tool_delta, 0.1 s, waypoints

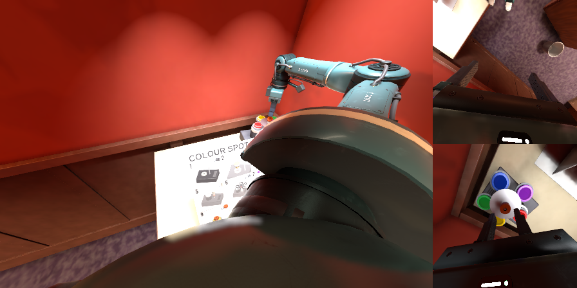R 268 372 607, 2 100 -1, -44 0 -90, 38. L -417 90 52, 0 100 0, -64 0 -77, 110. Base. Head -50 44. Camera 580, 0 70 72, 100 0 0

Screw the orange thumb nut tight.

R501500448500500500541 L500500500 B500500500 E502500
